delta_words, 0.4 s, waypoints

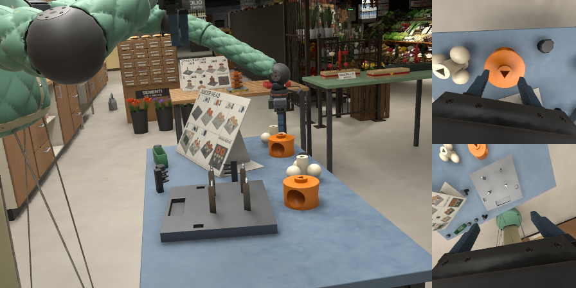R -93 35 1116, 0 100 0, -12 0 -99, 110. L 228 420 1660, 0 100 0, -12 0 -99, 62. Base. Camera 1354, -2 27 96, 100 8 0

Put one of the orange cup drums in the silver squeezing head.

R right 0 L right 1 down 29 near 2 tipaway 0 B500500500
